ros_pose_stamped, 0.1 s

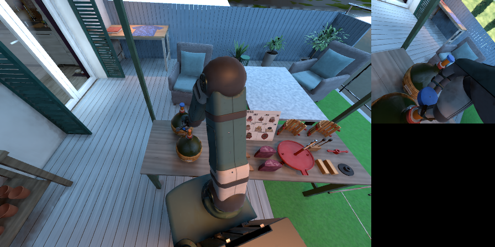R 508 0 1105, 0 0 -100, 100 -4 0, 34, tips 15 21 125, 21 70 125, 4 69 125. Base. Head -17 52. Camera 12 151 1804, 59 -18 -78, -29 -96 0
pose: {position: {x: 0.5078, y: -0.0004, z: 1.1050}, orientation: {x: 0.720, y: 0.694, z: 0.001, w: 0.000}}
gripper: {position: 0.0344}
thumb: {thumb_x: 0.0152, thumb_y: 0.0205, thumb_z: 0.1245}
index: {index_x: 0.0209, index_y: 0.0705, index_z: 0.1253}
middle: {middle_x: 0.0044, middle_y: 0.0693, middle_z: 0.1254}
base: {forward: 0.0000, left: 0.0000, turn_left: 0.000}
head: {pan: -0.299, tilt: 0.902}

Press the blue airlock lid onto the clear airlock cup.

pose: {position: {x: 0.5074, y: -0.0251, z: 1.1004}, orientation: {x: 0.738, y: 0.675, z: 0.001, w: 0.000}}
gripper: {position: 0.0193}
thumb: {thumb_x: 0.0155, thumb_y: 0.0289, thumb_z: 0.1234}
index: {index_x: 0.0212, index_y: 0.0650, index_z: 0.1242}
middle: {middle_x: 0.0038, middle_y: 0.0673, middle_z: 0.1246}
head: {pan: -0.298, tilt: 0.901}
